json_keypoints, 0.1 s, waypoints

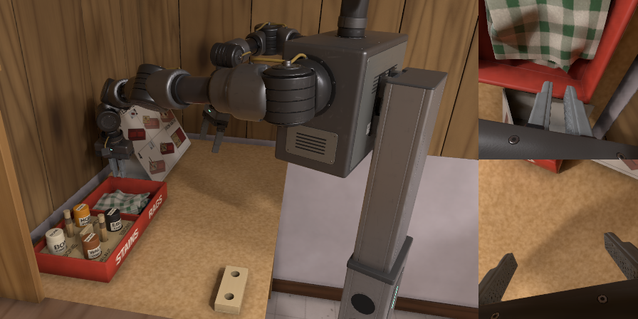R 484 -26 190, 13 21 -97, 85 -52 0, 110. L 702 176 90, 6 -13 -99, 91 41 0, 16. Base. Camera -251 913 683, 50 -76 -42, -83 -56 3
{"right": {"points": [468.6, -51.8, 306.1, 428.7, 7.3, 189.9, 539.3, -60.2, 189.8]}, "left": {"points": [695.0, 191.3, 209.1, 718.8, 183.0, 90.4, 686.0, 168.4, 90.3]}, "base": [0.0, 0.0, 0.000]}

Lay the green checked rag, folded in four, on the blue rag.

{"right": {"points": [468.1, -51.0, 306.4, 428.6, 8.4, 190.1, 539.5, -59.5, 190.3]}, "left": {"points": [688.6, 192.5, 252.2, 711.9, 184.8, 133.4, 679.2, 170.2, 133.3]}}
